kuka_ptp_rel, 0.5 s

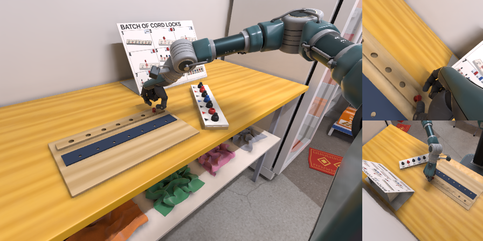R joints 104 44 -113 98 -113 51 -123, 625 -133 29, -1 0 -100, 99 15 -1, 12, tips 17 28 106, 18 66 108, 6 44 74, -10 40 66, -21 39 59. Torso joints 529. Base. Camera 138 249 367, 57 -62 -53, -71 -70 4

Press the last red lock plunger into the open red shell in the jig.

PTP_REL {A1 -1.12, A2 -0.25, A3 -0.27, A4 -0.17, A5 -1.45, A6 -0.59, A7 1.21}
GRIP(12.3)
